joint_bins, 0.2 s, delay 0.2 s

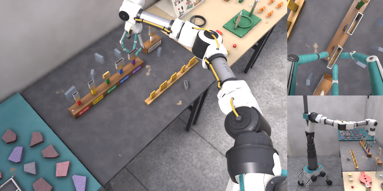R joints 52 77 -42 63 82 -93 22, 448 -765 148, 4 6 -100, 77 -64 -1, 30, tips 0 -26 199, 17 10 198, -17 10 199. Torso joints 369. Base. Camera 307 160 1188, 5 -53 -84, -100 -10 0

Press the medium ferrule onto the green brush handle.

135 129 130 130 124 120 123 50 128 128 128 128 128 128 128 128 128 128 128 128 128
